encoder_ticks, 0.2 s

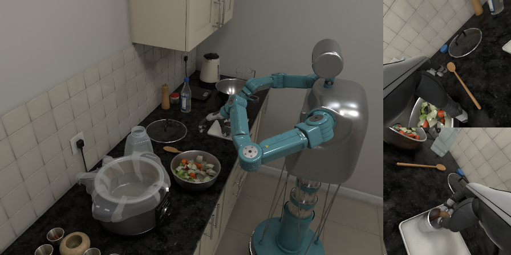R joints 70 35 -70 112 -131 74 -137, 483 -72 1036, 0 0 -100, 87 50 0, 13, tips 15 32 124, 22 60 125, 4 61 125. L joints 69 42 -57 116 45 -94 59, 505 180 1091, 0 0 -100, -100 0 0, 96, tips 15 12 123, 21 -106 124, 4 -106 125. Torso joints 379. Base. Camera 137 1398 1947, 31 -78 -55, -92 -39 3
2846,2443,1251,3326,554,2896,491,13,15,32,124,22,60,125,4,61,125,2833,2523,1398,3367,2564,978,2719,96,15,12,123,21,-106,124,4,-106,125,379,0,0,2048

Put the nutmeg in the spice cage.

2836,2438,1243,3307,542,2879,485,0,16,43,121,21,52,123,4,57,123,2833,2523,1398,3367,2564,978,2719,96,15,12,123,21,-106,124,4,-106,125,379,0,0,2048
